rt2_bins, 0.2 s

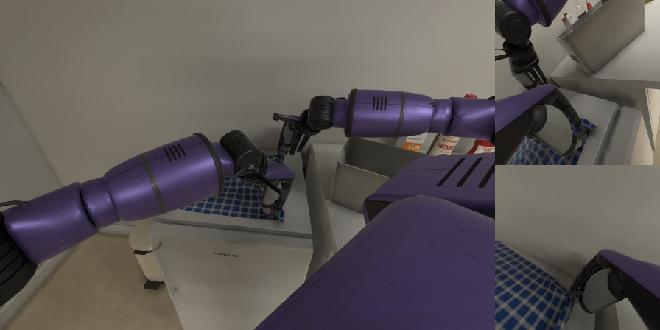R 721 -722 78, 27 7 -96, 70 -70 14, 0, tips 26 78 214, 36 98 219, 7 97 218, -22 95 213, -49 99 191. L 512 -478 24, 0 -1 -100, -23 97 -1, 2, tips 28 -64 213, 28 -109 217, 11 -76 118, -17 -71 105, -37 -70 95. Head -38 34. Camera 130 -55 602, 65 -51 -57, -61 -79 1

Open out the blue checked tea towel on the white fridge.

0 128 128 128 128 128 128 254 128 128 128 128 127 128 128 128 128 128 128 128 128 128 128 128 128 127 128 128 128 255 127 131 129 127 125 129 128 128 125 128 128 125 127 127 126 128 128
